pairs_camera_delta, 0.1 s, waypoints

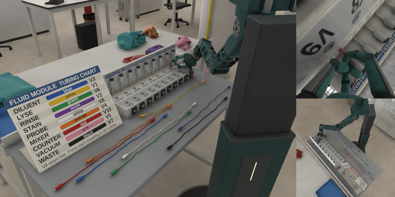R 151 -214 1563, -90 21 39, -39 -78 -49, 14, tips 0 30 107, 9 5 148, -5 3 147. Base. Camera 1625, 0 -84 -54

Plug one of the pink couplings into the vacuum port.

position x=+0 y=-1 z=+0 rotation rx=-0.2 ry=+0.2 rz=-0.2 grip=+3 thumb thumb_x=+0 thumb_y=+0 thumb_z=-1 index index_x=-15 index_y=-9 index_z=-9 middle middle_x=+17 middle_y=-10 middle_z=-13 | base forward=+1 left=+0 turn_left=+0.0
